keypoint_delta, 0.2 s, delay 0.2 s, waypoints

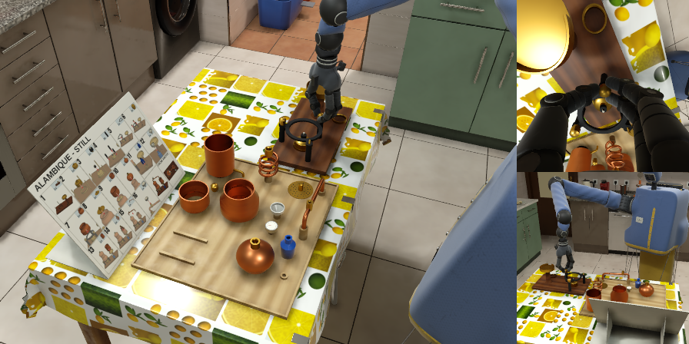R 201 932 1304, 0 100 0, 61 0 -79, 8, tips 0 -16 177, 15 13 178, -15 16 178. Base. Camera 1046, 0 67 74, 100 0 0

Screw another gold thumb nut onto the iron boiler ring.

R501501499510499497490499504t500511496i500495498m500488496 B501500500
